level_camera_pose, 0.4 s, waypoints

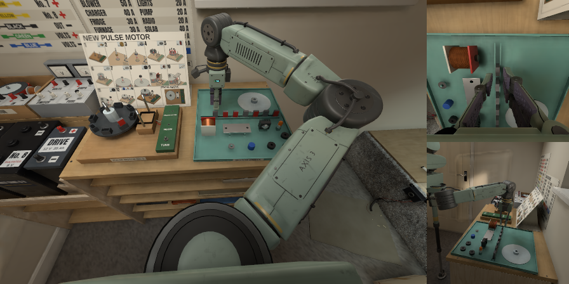R 10 380 501, 0 100 0, -3 0 100, 21. Base. Head -3 52. Camera 468, 0 78 62, 100 0 0
R503595375500600500497500600021 B500500500 E500500

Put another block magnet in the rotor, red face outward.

R502605375 E501499
